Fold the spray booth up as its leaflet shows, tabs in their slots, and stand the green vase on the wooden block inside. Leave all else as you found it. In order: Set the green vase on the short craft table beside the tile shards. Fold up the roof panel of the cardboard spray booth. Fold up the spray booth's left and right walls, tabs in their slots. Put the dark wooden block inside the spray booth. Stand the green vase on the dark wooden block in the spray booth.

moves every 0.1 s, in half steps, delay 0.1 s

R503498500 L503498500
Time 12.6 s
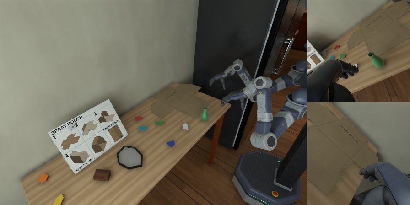C536 R622699563500600500417500556096t515488623i521606624m504606625r487607622l472604602e690708538 L616678469500600500583500444096t515512623i521394624m504394625r487393622l472396602e633685403

hold
Li501500500r500511501l500502501
Li502500500m501500500r500542494l502524507
Lm502500500r502564467l506554496
Li502500500r503552448l507561468
Lr502524456l504538454
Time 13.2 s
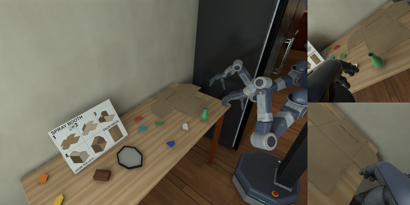C536 R621699563500600500417500556096t515488623i521606624m504606625r487607622l472604602e690708538 L616678469500600500583500444096t515512623i523395624m505394625r488437614l474422609e633685402

Ll502512463
Lr500500495l500500483
Lr500499495l501500494
L492500501503496500500r500499496e506502489
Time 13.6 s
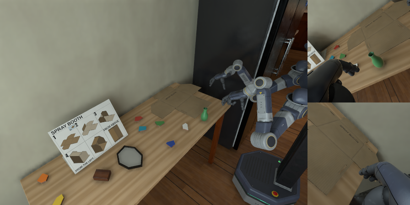C536 R622699563500600500417500556096t515488623i521606624m504606625r487607622l472604602e690708538 L616678469500600500583500444096t515512623i524395624m506394625r490461570l479461562e633685402

L476504501508490499500e515504478
L456508501514484498500e523502468
L440510498521478496500e530502463
L433510497525474497500e530502465
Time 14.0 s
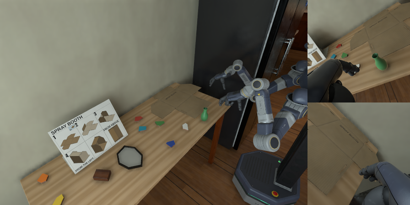C536 R622699563500600500417500556096t515488623i521606624m504606625r487607622l472604602e690708538 L611679469501600506586502450096t515512623i524395624m506394625r490460567l479461559e636684398

L432510499525474497500e521512481
L430508501524474499500
R503500502 L430510501524472499500
L432512502525472497500
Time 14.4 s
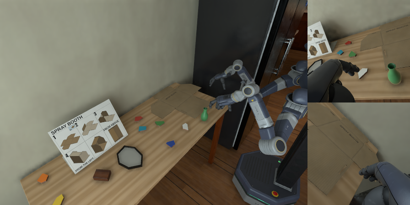C536 R622699563500600500417500556096t515488623i521606624m504606625r487607622l472604602e690708538 L595682470501597524594507468096t515512623i524395624m506394625r490460567l479461559e640687394

L433512503525474497500e496542525
L445514505524474499500
L461514507524474499500t500499500i500501500m500501500
L482512513524474499500t500495501i500505501m500505500
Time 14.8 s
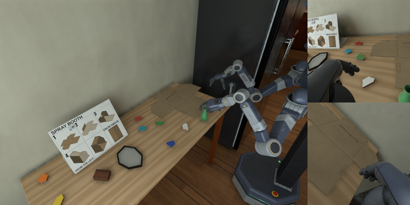C536 R621700563500600500417500556096t515488623i521606624m504606625r487607622l472604602e690708538 L580685471497591542599508489096t515512623i524395624m506394625r490460567l479461559e640695399

L501510521525474497500i500506501m500506500
L523510529525474497500t500492501i500507501m500511500
L541510532522474498500t500493500i500506500m500506500
L548514536522474498500t500487500i500512500m500511500
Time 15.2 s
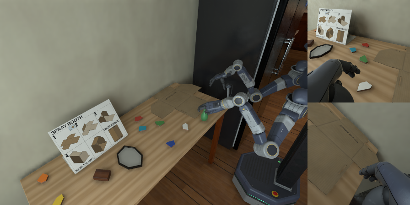C536 R622699563500600500417500556096t515488623i521606624m504606625r487607622l472604602e690708538 L579687476489581557599506510091t515506624i524401625m506401625r490460567l479461559e642703402

L550518537524474496500t500495501i500502500m500502500r500500499e515540522
L537534543518480497500t500485501i499507501m500508500r500500497l500499498e516540525
L518552551510490498500t500496500i500504500r500500499l500499500e517542529
L505558548t500488500i500507500m500506500r500500499l500500499e516538528
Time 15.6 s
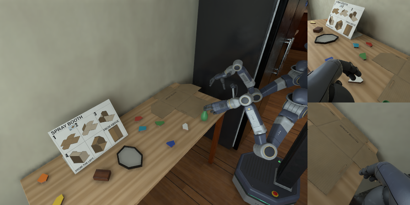C536 R622699563500600500417500556096t515488623i521606624m504606625r487607622l472604602e690708538 L587692484479572567596501529072t515495625i524408626m506409625r490460566l479461559e645712407

L498554537500500500500t500503499i500499499m500501500r500500501l500500502e517530521
L497536523t500496500i500501500m500503500l500500501
Lt500505500i500499500m500499500r500500501
Lt500504500
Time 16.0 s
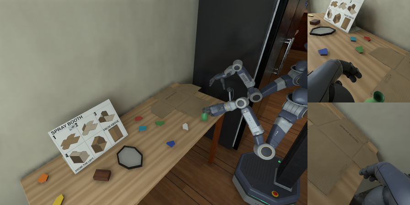C536 R621700563500600500417500556096t515488623i521606624m504606625r487607622l472604602e690708538 L587703493479571567595500530061t515490625i523413625m506414625r490460566l478461559e649719412

hold
hold
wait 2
L504496501
hold
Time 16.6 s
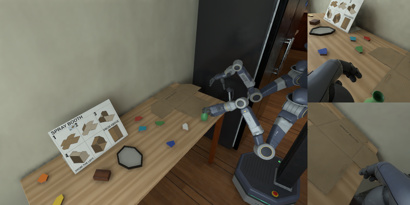C536 R622700563500600500417500556096t515488623i521606624m504606625r487607622l472604602e690708538 L587703493479571567595500530065t515493625i524413626m506413625r490460566l478461559e649719412

hold
L503500502
L500510510
L499522520
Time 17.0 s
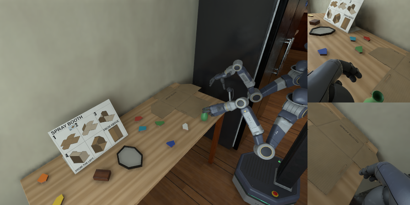C536 R622699563500600500417500556096t515488623i521606624m504606625r487607622l472604602e690708538 L587703493479571567595500530065t515493625i524413626m506413625r490460566l478461559e649719412

L498530532
L496534537
L496534537
L495530529e499506514
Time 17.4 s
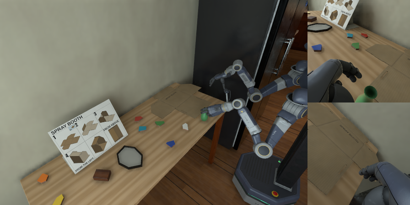C536 R622699563500600500417500556096t515488623i521606624m504606625r487607622l472604602e690708538 L586710500479571567595500530065t515493625i524413626m506413625r490460566l478461559e649721416

L495522522e498502509
L498514516e498502509
L501508508
hold
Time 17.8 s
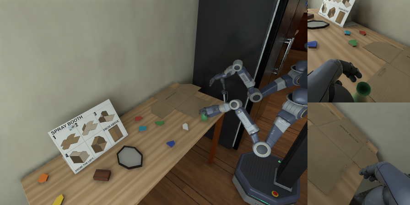C536 R622699563500600500417500556096t515488623i521606624m504606625r487607622l472604602e690708538 L585715505479571567595500530065t515493625i524413626m506413625r490460566l478461559e650723418

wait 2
Lt500493500i500507500m500508500
Lt500490500i500511500m500512500
Lt500490500i500511500m500512500
Lt500490500i500512500m501512500
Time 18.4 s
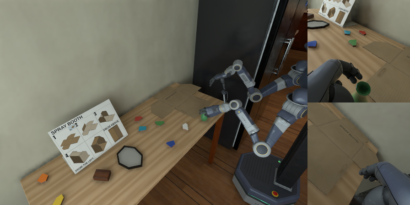C536 R622699563500600500417500556096t515488623i521606624m504606625r487607622l472604602e690708538 L584715504479571567595500530054t515488625i524419626m506419625r490460566l478461559e650723419

Lt500490500i500513500m501512500
Lt500490500i500513500m500512500
Lt500489500i500507500m500506500
Lt500496500
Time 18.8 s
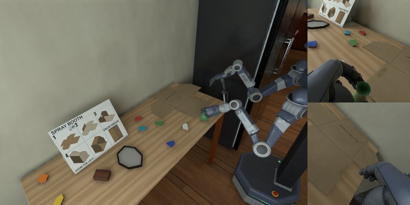C536 R622699563500600500417500556096t515488623i521606624m504606625r487607622l472604602e690708538 L584715504479571567595500530027t515476625i524435626m507435626r490460566l478461559e650723419

Lt501492497i499504498m500504497r500500499l501500499
Lt502480493i498511496m499511495r500500497l501500497
Lt503470488i498515494m499516493
Lt503470488m499515493r500500497
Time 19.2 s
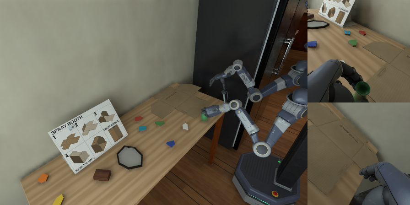C536 R622699563500600500417500556096t515488623i521606624m504606625r487607622l472604602e690708538 L584715504479571567595500530020t515472624i523439625m506436625r490460565l479461558e650723419

Lt503469488i498516495m499517493r500500497l500500498
L503498502l501500498
Li497515494r500500497l501499498
Lt503470488i497514494r500500497l500499498
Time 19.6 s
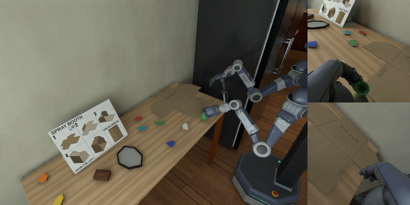C536 R622699563500600500417500556096t515488623i521606624m504606625r487607622l472604602e690708538 L584715505479571567595500530018t515471624i524440625m506437625r490460561l479461555e650723419

Lt503472489i498513495m500516493l500500498
L503492500t502474491i499512496m500515494r500499497l500500498
L503480500t502475491i498511496m500514494l500499498
L492460494t502479493i498509497m499512495
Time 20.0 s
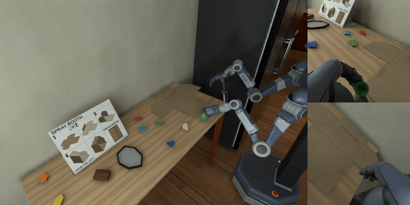C536 R622700563500600500417500556096t515488623i521606624m504606625r487607622l472604602e690708538 L584714505479571567595500530018t515471624i524441625m507437625r490460558l479460552e649723419

L478442480t502481494i498508497r500499499l500499499
L459442465500496500500t502480494l500499499e463456486
L445458451497488498500t502478492i498510496m499513494r499498499e467458484
L434474442494480498500e475466490
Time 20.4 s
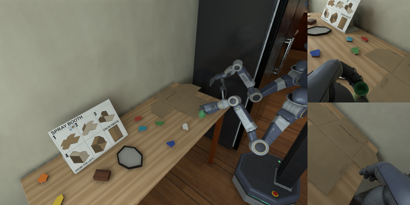C536 R622700563500600500417500556096t515488623i521606624m504606625r487607622l472604602e690708538 L577704499477571566595500533018t515472624i524440625m506437625r490459556l478458551e643716417

L431488439493476497500t502477492e478472495
L429496438493472497500t502475491i498511496m499514494e478472498
L429496438493472497500t503473490m499515494e479470501
L429494438493472497500i498512496e476468504
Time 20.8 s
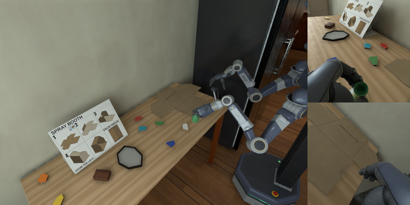C536 R621699563500600500417500556096t515488623i521606624m504606625r487607622l472604602e690709538 L561702485468576557587499550018t515471624i523441625m506437625r490457556l478458551e638709415

L429494438493472497500e475466506
L429498438493472497500t502474490e477468510
L434504442493472497500e477470512
L443516452494480498500t502476491i498511495e484480510
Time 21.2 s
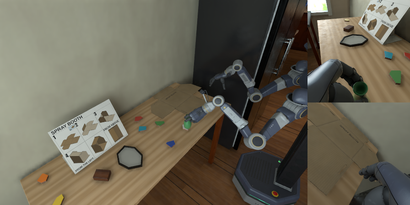C536 R621699563500600500417500556096t515488623i521606624m504606625r487607622l472604602e690708538 L544702471460580546575499567017t515471624i523441625m505437625r490457556l478458551e633702416

L458532463
L472538475499498502500t501477492i498510496m501514494
L481534482
L490520490t501475491i498511496m500515493
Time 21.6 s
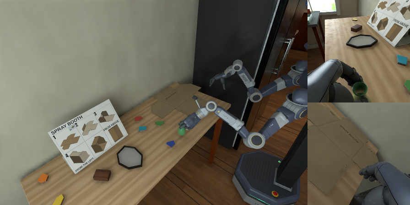C536 R621699563500600500417500556096t515488623i521606624m504606625r487607622l472604602e690708538 L535710463458581541570500571018t515471624i523441625m506437625r490457556l478458551e632701417

L498508496
hold
hold
hold
hold
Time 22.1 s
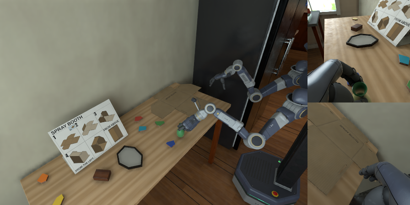C536 R622699563500600500417500556096t515488623i521606624m504606625r487607622l472604602e690708538 L533712462458581541570500571017t515471624i523441625m506437625r490457556l478458551e633702417

L503502500
L503508500
L504512498
L504510498
L503506500
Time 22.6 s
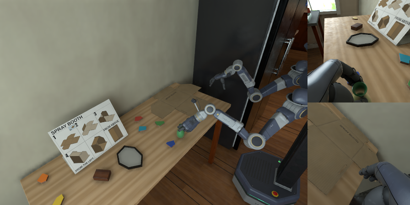C536 R621700563500600500417500556096t515488623i521606624m504606625r487607622l472604602e690708538 L533714462458581541570500571017t515471624i523441625m506437625r490457556l478458551e633704417

L503506500
hold
hold
hold
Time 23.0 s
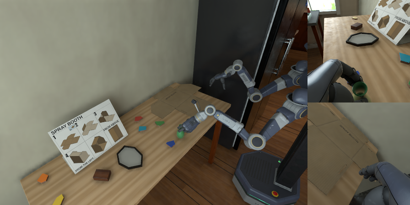C536 R622699563500600500417500556096t515488623i521606624m504606625r487607622l472604602e690708538 L533715462458581541570500571018t515471624i523441625m506437625r490457556l478458551e634704417

L503498500500500500500
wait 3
L503496500
hold
hold
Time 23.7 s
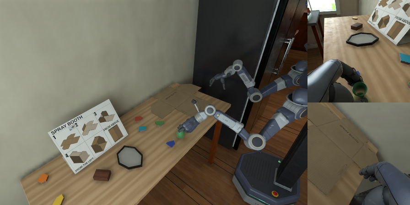C536 R622699563500600500417500556096t515488623i521606624m504606625r487607622l472604602e690708538 L533715462458581541570500571017t515471624i523441625m506437625r490457556l478458551e634704417

hold
Lt501476492i499510497
L504498501t500488497i500505499m500507497
Lt500501500i499500500m500500501
Lt500501500i499498500m500498500
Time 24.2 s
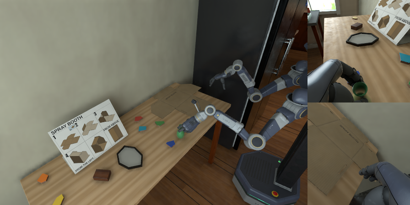C536 R622699563500600500417500556096t515488623i521606624m504606625r487607622l472604602e690708538 L533715462458581542570500571018t515472624i524441625m506437625r490457556l478458551e634704417

Lt500502500i499497500m500497500
Lt500503499i500496499m500496499
Lt500508500i500489500m500491500r500501502l500501502
Lt500513500i501484500m500486500r500501504l500501503
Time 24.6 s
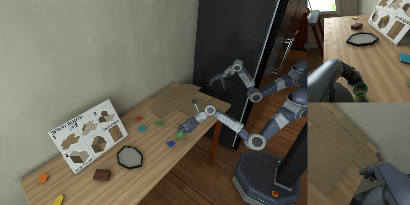C536 R622699563500600500417500556096t515488623i521606624m504606625r487607622l472604602e690708538 L533715462458581541570500571026t515476624i523437625m506433625r490457556l478458551e634704417

Lt500510501m500489500r501503505l501502506
Lt500505500r500501506l501501503
Li500497500r500500504
Lr500499503l500500502
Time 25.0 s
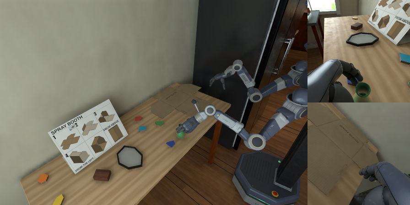C536 R622699563500600500417500556096t515488623i521606624m504606625r487607622l472604602e690708538 L533715462458581541570500571050t515486624i524422625m506421625r490460562l478460556e634704417

Lr500500502
L508494493t500502501i500498501m500498500r500500502
L517490485498498499500t500501501i500499501m500499500l500500502
L528482474t500504500i500496500m500496500r500500501
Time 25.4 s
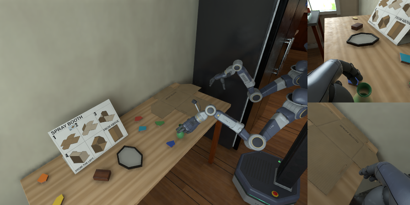C536 R621700563500600500417500556096t515488623i521606624m504606625r487607622l472604602e690708538 L534714461458581541570500571053t515487624i524420626m506420625r490459565l478460558e634705417

L537474466500500500500t500501500i500499500m500499500
L539464464499506502500t500504500i500496500m500496500l501501501
L536454468494512501500i500497500e513488464
L531448474490520500500
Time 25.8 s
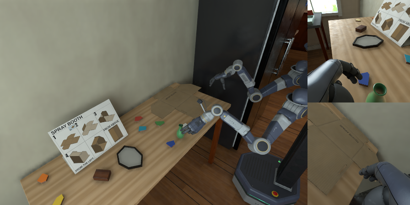C536 R622699563500600500417500556096t515488623i521606624m504606625r487607622l472604602e690708538 L542708454458581541572501570059t515490625i524417626m506417625r490459566l478461559e638706411

L526444480486528502500m500498500
L526446490483530502500t500501500i500499500
L530450501483530502500t500502500i500499500
L533462516484530500500i500498500m500498500
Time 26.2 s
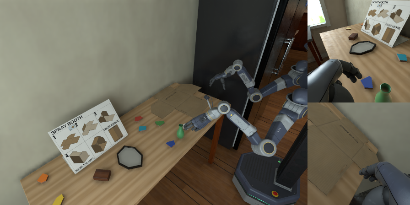C536 R622699563500600500417500556096t515488623i521606624m504606625r487607622l472604602e690708538 L547697450466585539584509554063t515492625i524414626m506414625r490459566l479461560e639701404

L536474526484530500500t500502500e500482487
L537482537483532502500t500503500i500497500m500497500e499484489
L537484543485532503500e497488495
L539486544486530502500t500503500i500497500m500497500e494490501
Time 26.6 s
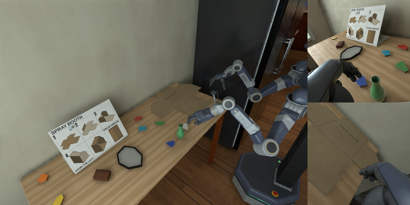C536 R622700563500600500417500556096t515488623i521606624m504606625r487607622l472604602e690708538 L555692456474590536594515531068t515494625i524412626m506412625r490459566l479461560e639697401

L539486544484530500500e493486499
L541486545483530502500t500503500i500497500m500497500e490484502
L541484545485530503500e489482504
L539484544486532502500t500503500i500497500m500497500
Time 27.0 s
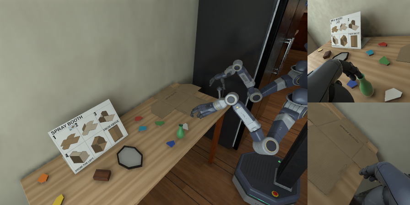C536 R622699563500600500417500556096t515488623i521606624m504606625r487607622l472604602e690708538 L564690466480593529598519507074t515497625i524409626m506409625r490459566l479461560e638694401

L539486541484532500500
L539486541483530502500t501503500i500497500m500497500
L541488545485530503500
L542488547486530502500t500503500i500497500m500497500e484476510
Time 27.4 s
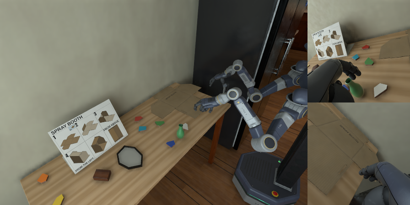C536 R622699563500600500417500556096t515488623i521606624m504606625r487607622l472604602e690708538 L572687475485596522596519481080t515501625i524406626m506406625r490459566l479461560e635690402

L543486545484530500500
L543486545483532502500t500503500i500497500m500497500
L542488547483532502500
L536488542486526502500t500502500i500498500m500497500
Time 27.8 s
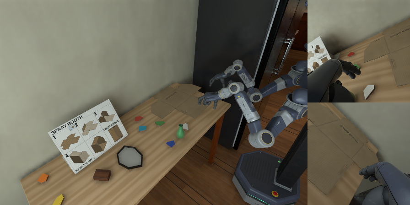C536 R622699563500600500417500556096t515488623i521606624m504606625r487607622l472604602e690708538 L581685484488598513589517457087t515504625i524402626m506403625r490459566l479461560e632685405

L531490532489520501500
L521492519494514501500m500499500
hold
hold
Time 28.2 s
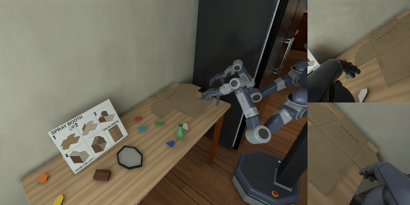C536 R622699563500600500417500556096t515488623i521606624m504606625r487607622l472604602e690708538 L586683490488599508582514444090t515505625i524401626m507401625r490459566l479461560e628681409

L503498500
R503496500 L504496501
R504488501e500490500 L504488501e501484498
R504478501e500478500 L503478500e501474498
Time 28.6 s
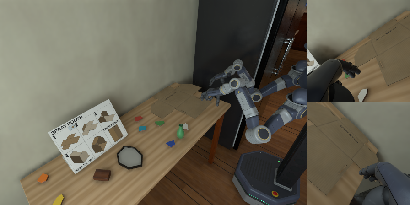C536 R622699563500600500417500556096t515488623i521606624m504606625r487607622l472604602e690708538 L586683490489599508582514444090t515505625i524401626m507401625r490459566l479461560e628681409

R503470500e502470501 L503468500e500468500
R503462500e500462500 L504462501e498464503
R503454502e497456500 L502454501e498456503
R502450501e496452502 L502448501e496454505
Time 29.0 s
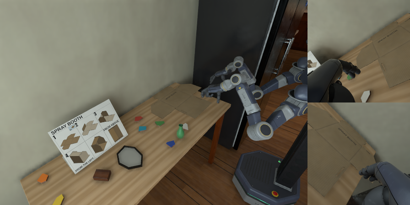C536 R622691563500600500417500556096t515488623i521606624m504606625r487607622l472604602e690702538 L586675490489599508582514444090t515505625i524401626m507401625r490459566l479461560e629674409

R503452500e498454503 L504450501e496456505
R504456501e499458502 L504456501e499458502
R504458501e500460500 L503458500e499460502
R503456500e500458500 L503458500e499460502
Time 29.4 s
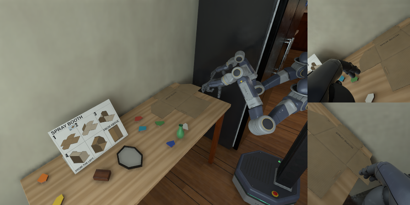C536 R622682563500600500417500556096t515488623i521606624m504606625r487607622l472604602e689692538 L586665490489599508582514444090t515505625i524401626m507401625r490459566l479461560e628664409

R503456500e500456500 L504456501e499460502
R503456500e500456500 L504456501e499458502
R504460501e500460500 L504458501e499460502
R504462501e500462500 L503462500e499462502
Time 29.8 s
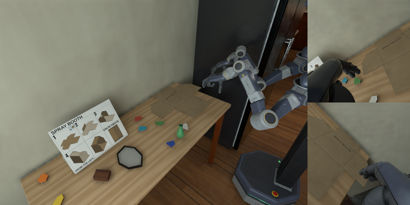C536 R621672563500600500417500556096t515488623i521606624m504606625r487607622l472604602e689683538 L586656490489599508582514444090t515505625i524401626m507401625r490459566l479461560e628655409

R503460500e499460502 L503460500e499462502
R503458500e499460502 L503458500e498460503
R503462502e500462500 L504460501e498462503
R503464502e500462500 L504464501e499464502
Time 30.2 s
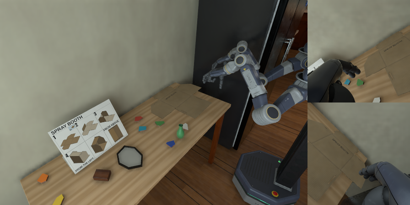C536 R622663563500600500417500556096t515488623i521606624m504606625r487607622l472604602e689674538 L586647490489599508582514444090t515505625i524401626m507401625r490459566l479461560e628646409

R503462500e500462500 L504462501e499462502
R503462500e502462501 L503462500e499464502
R504460501e500460500 L503458500e499462504
R504458501e500458500 L504456501e498460503
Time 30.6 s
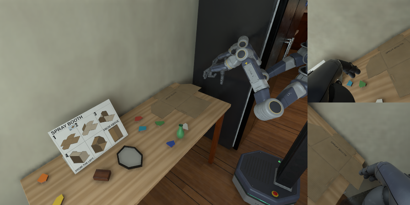C536 R621655563500600500417500556096t515488623i521606624m504606625r487607622l472604602e689666538 L586639490489599508582514444090t515505625i524401626m507401625r490459566l479461560e628638409

R503458500e500458500 L504458501e499458502
R503456500e499458502 L504458501e499458502
R504460501e500462500 L504460501e499462502
R504464501e502464501 L502462501e499464502
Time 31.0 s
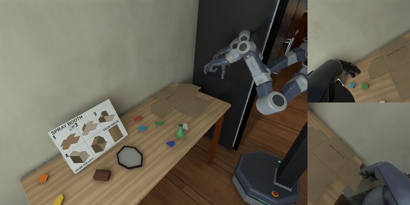C536 R621646563500600500417500556096t515488623i521606624m504606625r487607622l472604602e689657538 L586630490489599508582514444090t515505625i524401626m507401625r490459566l479461560e628629409

R504470501e504466501 L502468501e502468501
R504478501e506474499 L504478501e502476501
R504488501 L504488501e501484498
Le499496502
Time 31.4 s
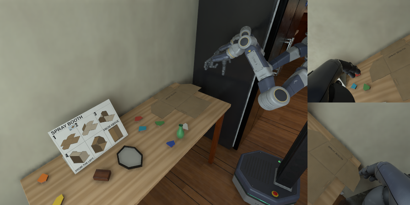C536 R622641563500600500417500556096t515488623i521606624m504606625r487607622l472604602e690650538 L586625490489599508582514444090t515505625i524401626m507401625r490459566l479461560e629622409

L503496500
hold
hold
hold
Li499500500m500501500
